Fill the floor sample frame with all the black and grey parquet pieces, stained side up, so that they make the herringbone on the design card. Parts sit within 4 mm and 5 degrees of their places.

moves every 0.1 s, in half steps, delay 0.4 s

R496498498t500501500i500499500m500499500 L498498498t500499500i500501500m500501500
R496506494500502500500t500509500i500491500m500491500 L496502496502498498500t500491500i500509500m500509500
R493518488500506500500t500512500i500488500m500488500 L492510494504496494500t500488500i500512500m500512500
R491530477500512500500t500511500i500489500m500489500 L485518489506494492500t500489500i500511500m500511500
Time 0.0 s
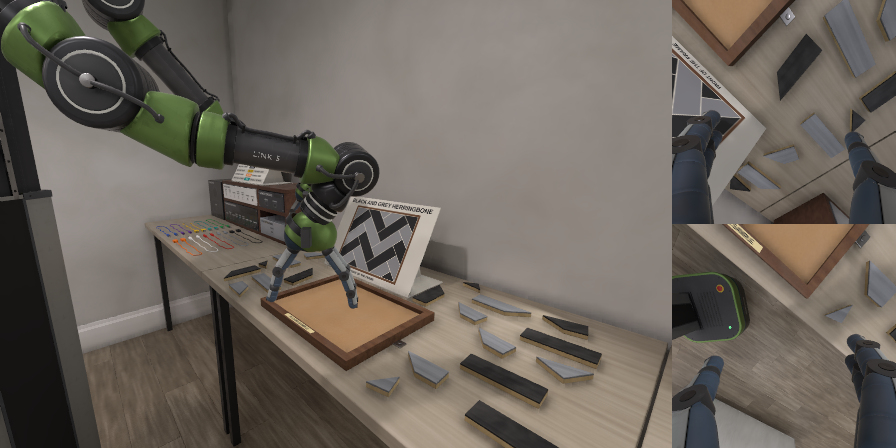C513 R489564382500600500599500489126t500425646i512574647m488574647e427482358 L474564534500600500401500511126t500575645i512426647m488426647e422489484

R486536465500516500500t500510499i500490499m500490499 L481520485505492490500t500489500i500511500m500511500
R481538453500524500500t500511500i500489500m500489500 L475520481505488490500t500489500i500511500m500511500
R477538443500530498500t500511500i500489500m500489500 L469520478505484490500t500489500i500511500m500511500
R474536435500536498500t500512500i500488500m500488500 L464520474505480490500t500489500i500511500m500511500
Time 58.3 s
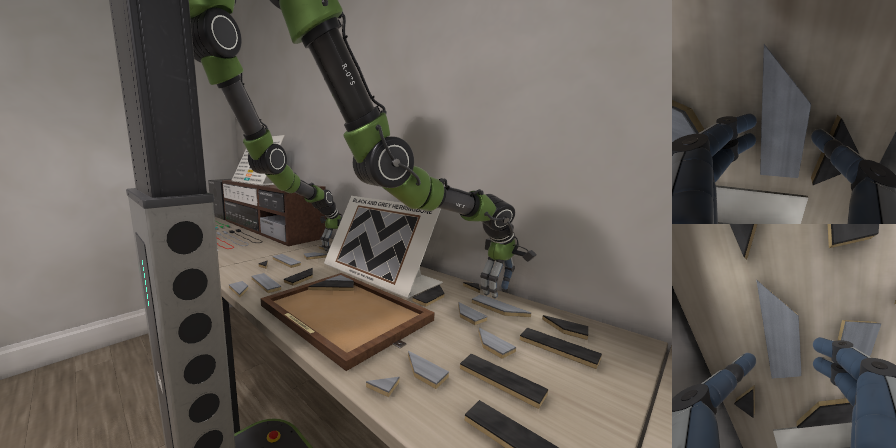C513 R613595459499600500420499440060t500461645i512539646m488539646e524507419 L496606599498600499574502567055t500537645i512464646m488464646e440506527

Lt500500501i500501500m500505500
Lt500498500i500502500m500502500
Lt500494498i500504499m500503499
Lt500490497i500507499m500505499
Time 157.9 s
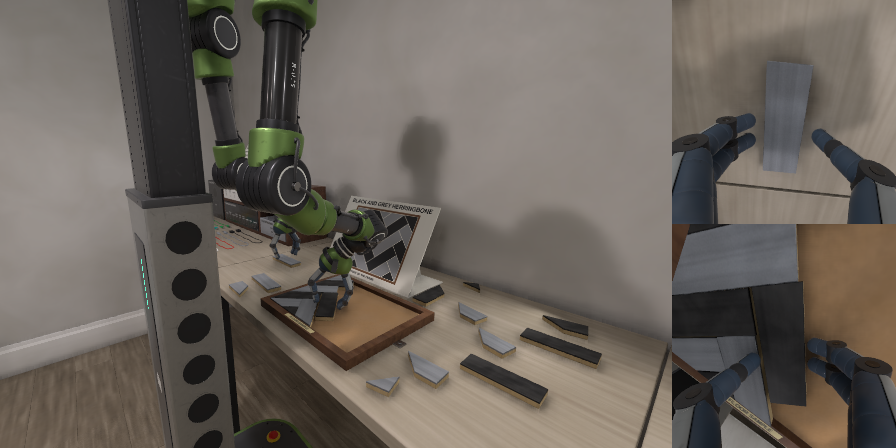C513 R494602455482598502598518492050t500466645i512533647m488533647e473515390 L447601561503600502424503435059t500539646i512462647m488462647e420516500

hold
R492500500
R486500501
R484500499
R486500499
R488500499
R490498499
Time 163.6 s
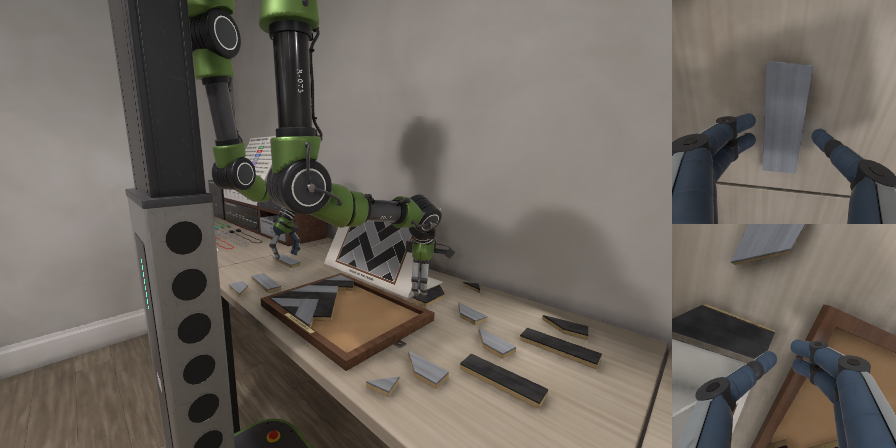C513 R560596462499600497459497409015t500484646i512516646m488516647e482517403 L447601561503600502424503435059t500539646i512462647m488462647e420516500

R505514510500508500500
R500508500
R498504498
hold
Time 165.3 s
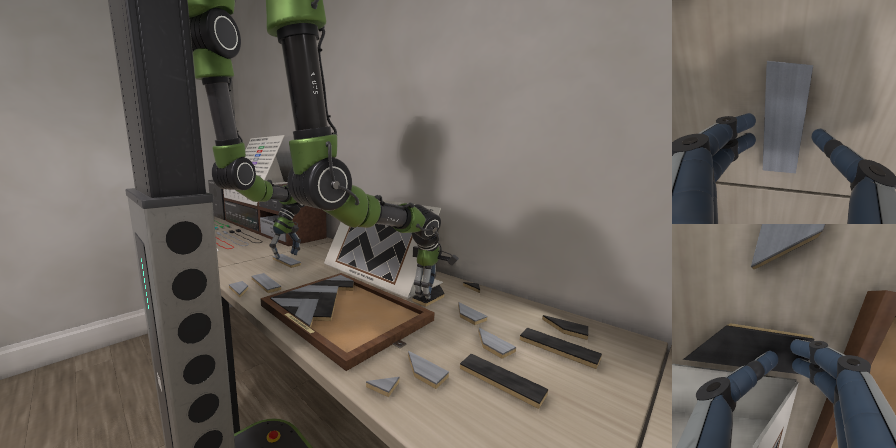C513 R566603471499600498443497418014t500485645i512516646m488516647e492517410 L447601561503600502424503435059t500539646i512462647m488462647e420516500

hold
Rt500496501
R498506492
R497506484t500495502
R499506478t500495502
R500508472
R502508466m500501501
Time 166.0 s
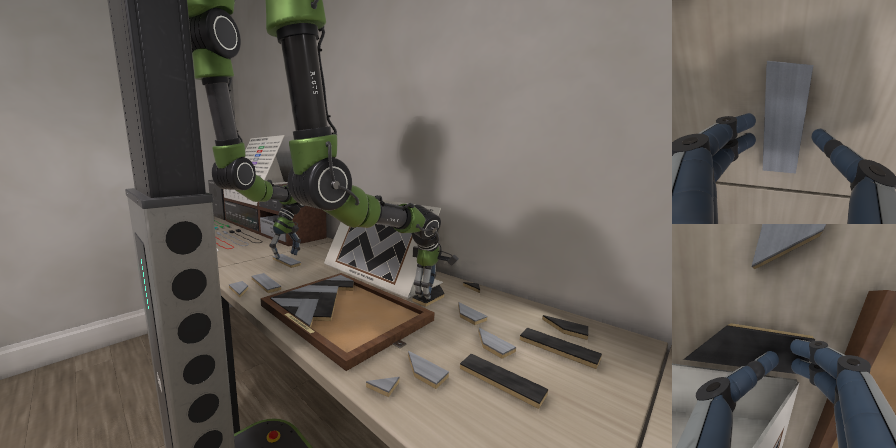C513 R566603471499600498443498418013t500485644i512516646m488515646e492517410 L447601561503600502424503435059t500539646i512462647m488462647e420516500

R502508462
R502508460
R500510462t500500501
R500510464t500501501
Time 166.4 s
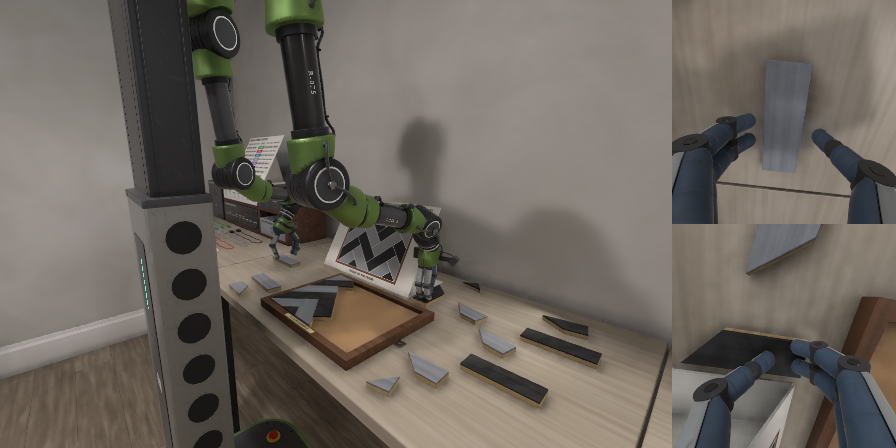C513 R567603469499600498443498418016t500482645i512516646m488515646e491517409 L447601561503600502424503435059t500539646i512462647m488462647e420516500

R500510466t500502501
R500512468t500503500
R496512474t500504500
R497506484
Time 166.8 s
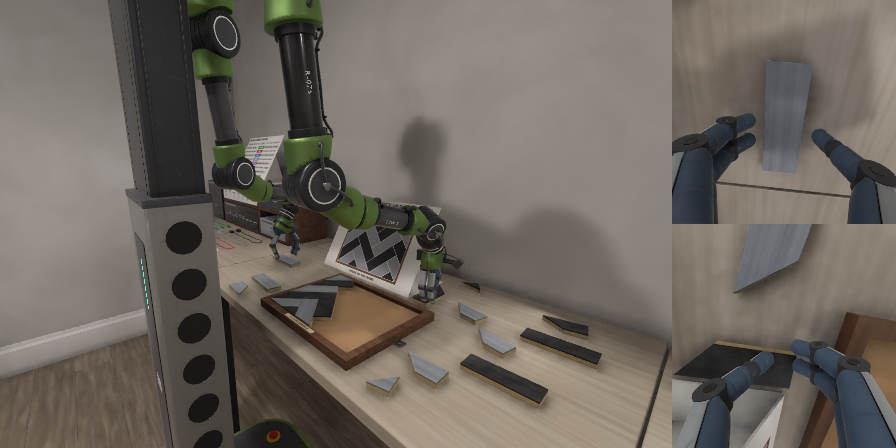C513 R568603463499600499443499418019t500480646i512516646m488516647e489517407 L447601561503600502424503435059t500539646i512462647m488462647e420516500

R500498492t500501499
hold
hold
hold
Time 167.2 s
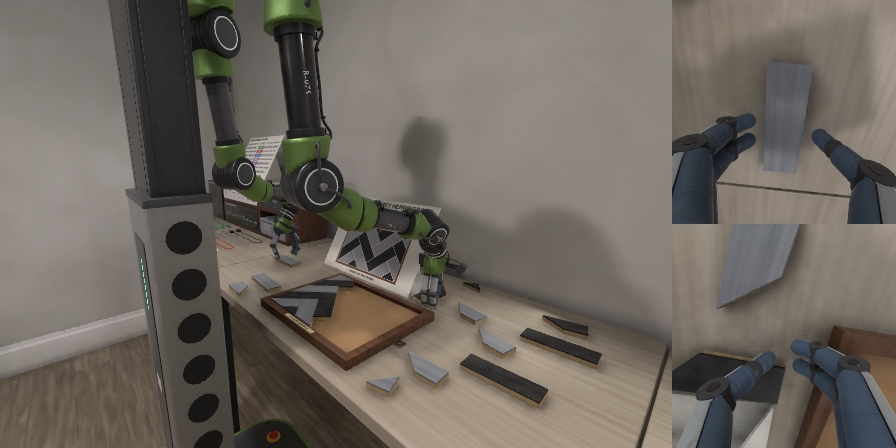C513 R568605458498600498443497418016t500483646i512516646m488516647e488517406 L447601561503600502424503435059t500539646i512462647m488462647e420517500

hold
R500490498
R500482498
R500474496
R502474496
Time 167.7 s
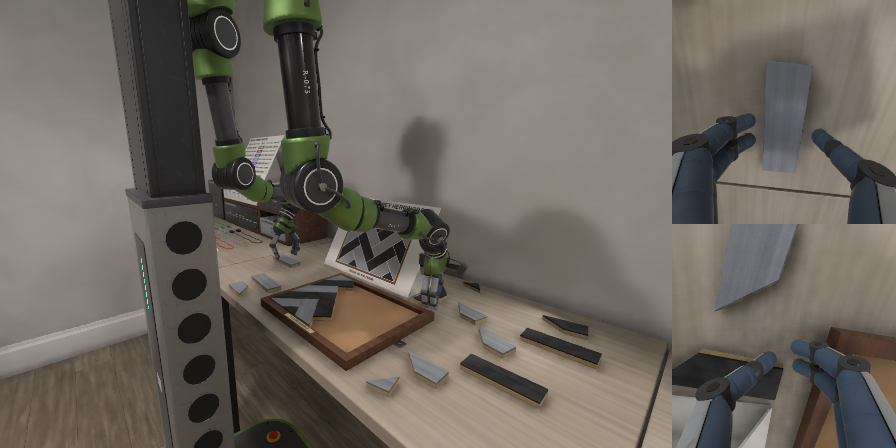C513 R568605458498600498443497418015t500484645i512516646m488516647e487517406 L447601561503600502424503435059t500539646i512462647m488462647e420516500

R500482496
hold
R500498498
hold
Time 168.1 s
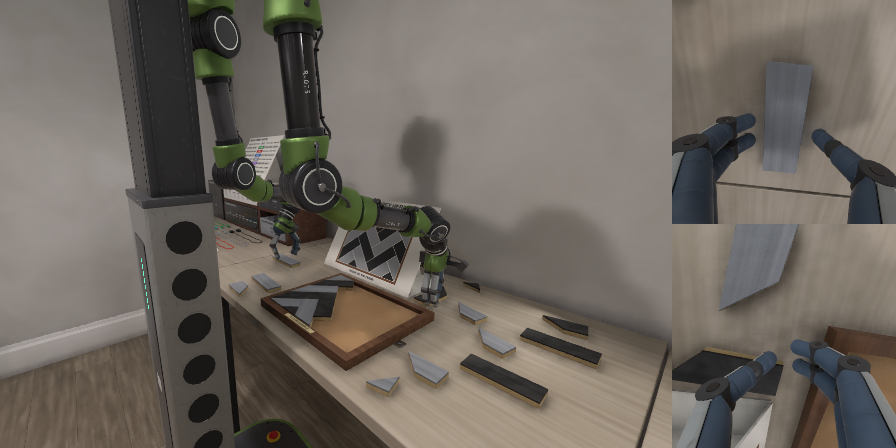C513 R568603458498600498443497418015t500484645i512516646m488516647e487517406 L447601561503600502424503435059t500539646i512462647m488462647e420516500

hold
R500498498500498500500t500496500i500504501m500504500
R504498498500494500500t500487500i500513501m500512500
R508498498500486500500t500479500i500521500m500520500
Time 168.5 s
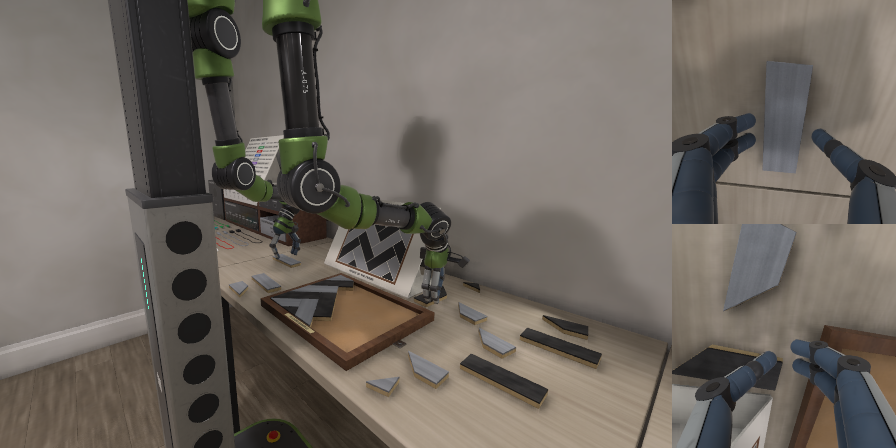C513 R568600457498600498443497418015t500484645i512516646m488516647e486517406 L447601561503600502424503435059t500539646i512462647m488462647e420516500

R512498497498480500500t500475500i500526500m500525500
R516496497498472500500t500473500i500527500m500528500
R518494497498466498500t500473500i500528500m500528500
R520494497498460498500t500473500i500524500m500528499
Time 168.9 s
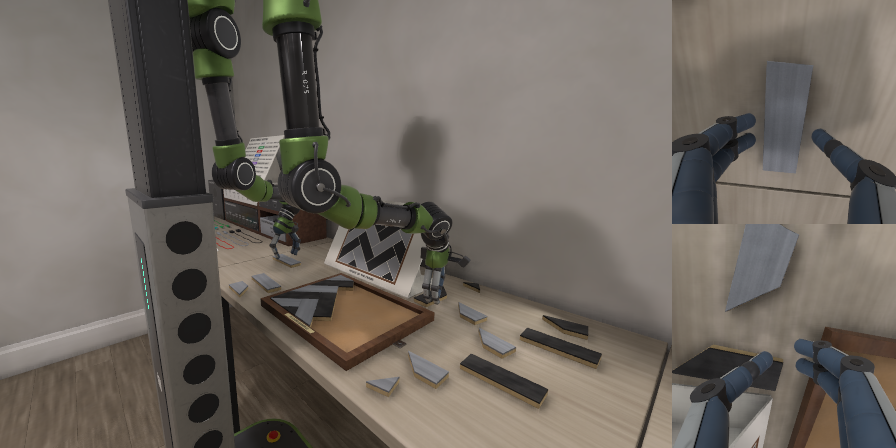C513 R569600457498600497445497417029t500476646i512522647m488522647e486517406 L447601561503600502424503435059t500539646i512462647m488462647e420516500

R520494497496458500500t500478499i500522499m500520499
R522494499496458500500t500485499i500515499m500515499
R520496501496458500500
R518498503496458500500t500498500
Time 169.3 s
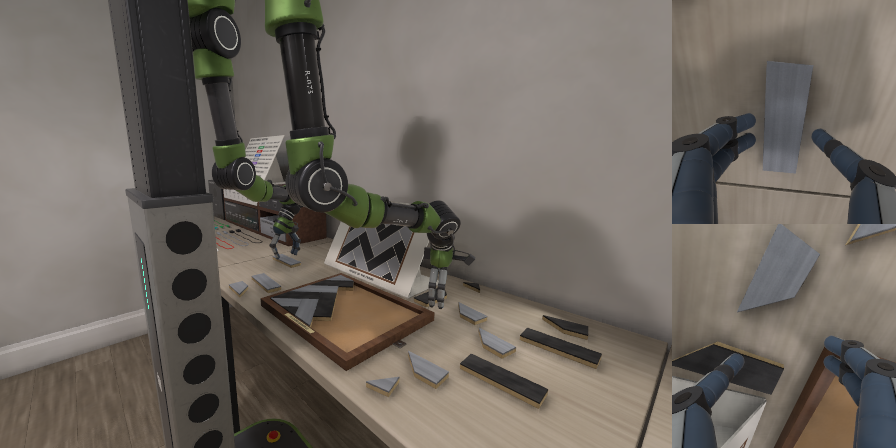C513 R572599457499600496460496408094t500444646i512555648m488555648e490517407 L447601561503600502424503435059t500539646i512462647m488462647e420516500

R514498503496458500500
R514496505496458500500
R512498505496458500500
R511498509496458500500
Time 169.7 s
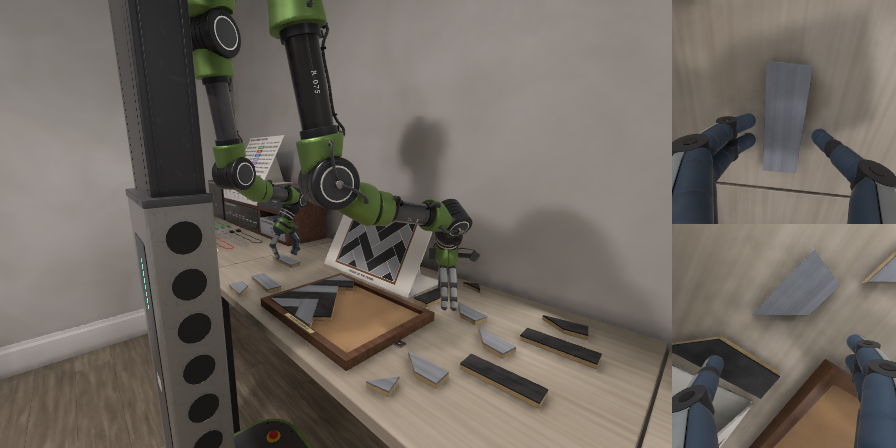C513 R576599457501600493485494401126t500425645i512574647m488574647e496516410 L447601561503600502424503435059t500539646i512462647m488462647e420516500

R511500511496458500500
R509500514496458500500
R509500515496458500500
R505500516496458500500
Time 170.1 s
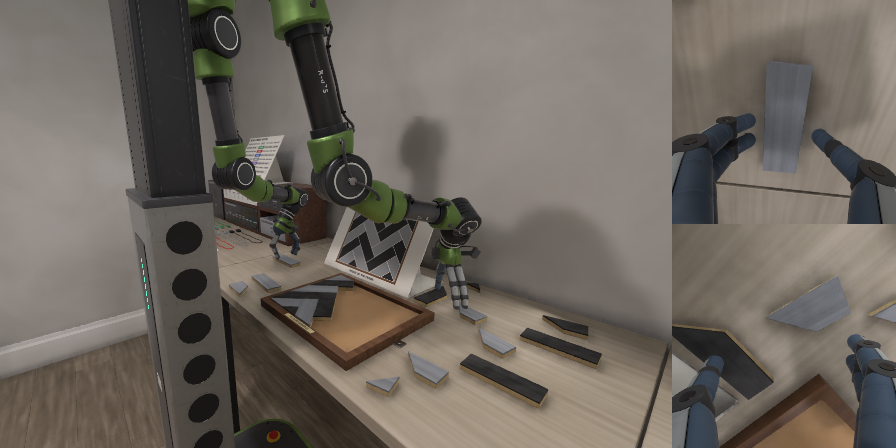C513 R578599458503600491511491401126t500425645i512574647m488574647e502515412 L447601561503600502424503435059t500539646i512462647m488462647e420516500

R505500516498460500500
R503498514498466500500
R503498510498472500500
R502498506498480500500
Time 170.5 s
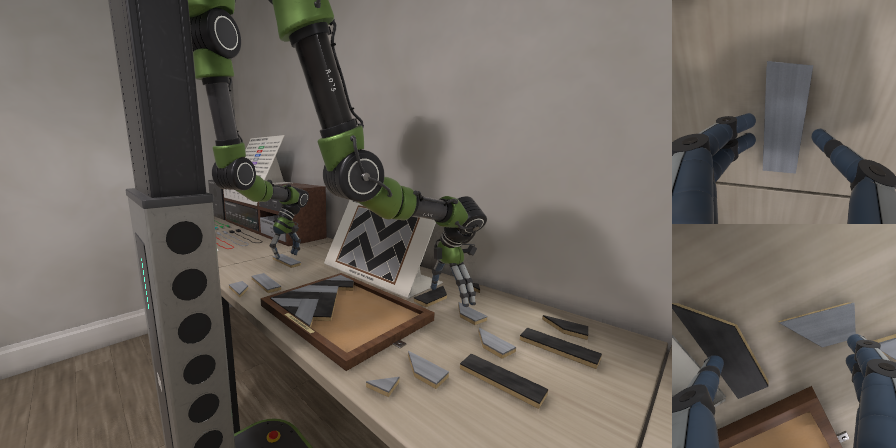C513 R580599460506599490537488408126t500425645i512574647m488574647e508513415 L447601561503600502424503435059t500539646i512462647m488462647e420516500

R500500504498486500500
hold
hold
hold
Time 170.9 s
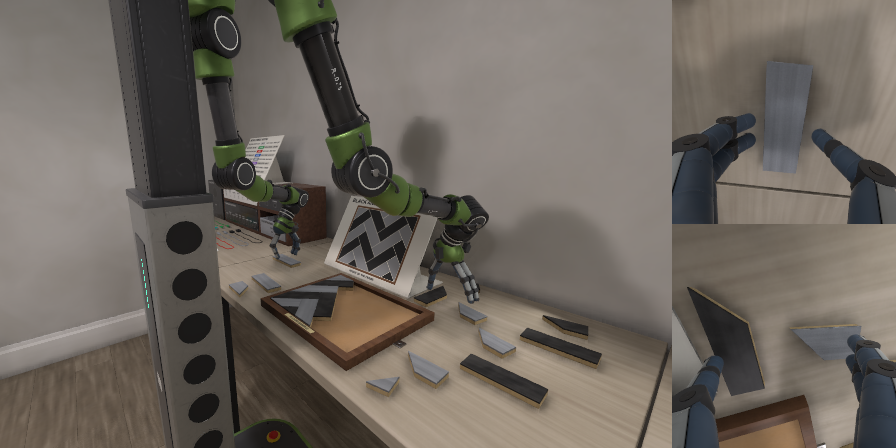C513 R581599463508599490555487417126t500425645i512574647m488574647e513511418 L447601561503600502424503435059t500539646i512462647m488462647e420516500

R492500506
R485500513502500502500
R481502517
R483502517
R489508511
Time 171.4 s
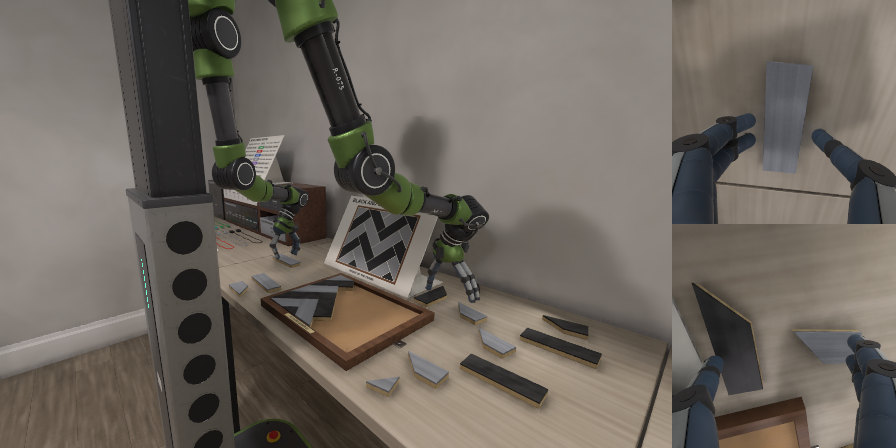C513 R581599463508599489559487420126t500425645i512574647m488574647e514511419 L447601561503600502424503435059t500539646i512462647m488462647e420516500

R494514504
R498518500
R500518498
R500514498
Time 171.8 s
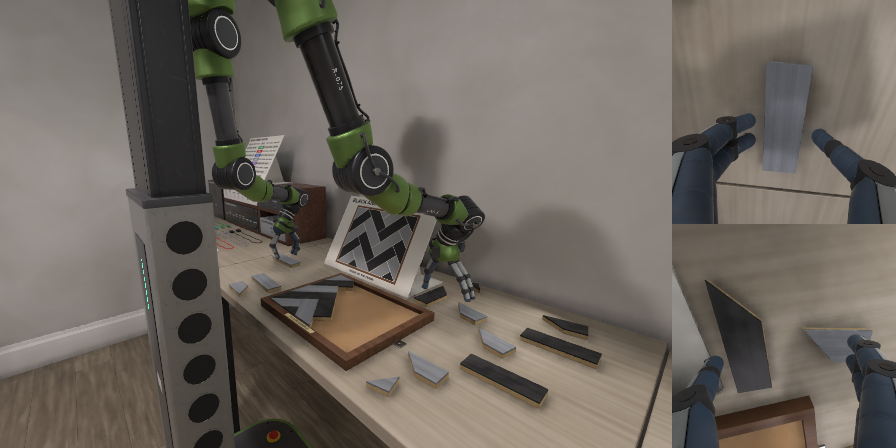C513 R579600466507599490559488420126t500425645i512574647m488574647e513511420 L447601561503600502424503435059t500539646i512462647m488462647e420516500

R500508496
R502502496
R502500494
R506500492
